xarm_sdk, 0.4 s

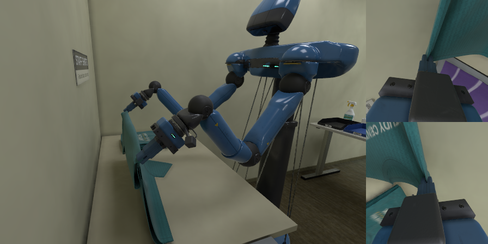R 745 -322 324, 78 0 -62, 62 0 78, 4. L 743 320 325, 79 -1 -62, -62 0 -79, 3. Base. Camera 806 822 571, -33 -90 -27, -94 34 3
right.set_servo_cartesian([744.5, -322.0, 324.0, 128.3, -0.1, 90.1])
right.set_gripper_position(34)
left.set_servo_cartesian([742.6, 320.4, 325.2, -128.2, -0.3, -90.5])
left.set_gripper_position(31)
base.move(0.0, 0.0, 0.0)

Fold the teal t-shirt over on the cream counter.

right.set_servo_cartesian([744.6, -322.7, 368.8, 128.3, -0.1, 90.1])
right.set_gripper_position(1)
left.set_servo_cartesian([742.7, 320.8, 369.8, -128.0, -0.3, -90.4])
left.set_gripper_position(0)
base.move(0.0, 0.1, 0.0)
